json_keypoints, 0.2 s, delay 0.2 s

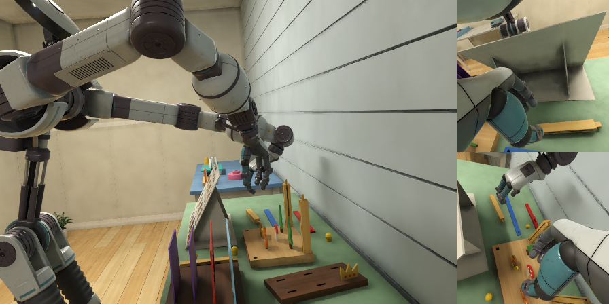R 678 9 1010, -18 -10 -98, 69 69 -20, 48, tips 22 24 154, 30 92 155, 5 92 155. L 724 320 915, -8 20 -98, 91 42 2, 40, tips 21 -28 153, 30 -88 154, 6 -88 154. Base. Camera 555 -1224 1252, 4 99 -11, 100 -5 -9
{"right": {"points": [699.5, 21.5, 1127.8, 654.1, -14.4, 1017.3, 701.0, 32.7, 1003.6], "thumb": [21.6, 23.7, 153.5], "index": [29.6, 92.0, 154.8], "middle": [5.4, 91.9, 154.9]}, "left": {"points": [733.2, 296.1, 1032.1, 751.0, 333.1, 915.4, 697.1, 307.9, 914.4], "thumb": [21.4, -28.3, 152.8], "index": [29.8, -88.4, 154.4], "middle": [6.2, -88.1, 154.2]}, "base": [0.0, 0.0, 0.000]}

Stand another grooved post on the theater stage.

{"right": {"points": [624.2, -4.5, 1119.7, 600.1, -53.6, 1007.5, 634.8, 4.1, 995.7], "thumb": [21.7, 23.5, 153.6]}, "left": {"points": [718.2, 284.8, 989.9, 742.7, 322.0, 874.5, 683.8, 310.3, 873.8], "thumb": [21.4, -28.1, 152.9], "index": [29.5, -88.7, 154.0], "middle": [6.2, -88.0, 154.3]}, "base": [0.0, -0.1, 0.000]}
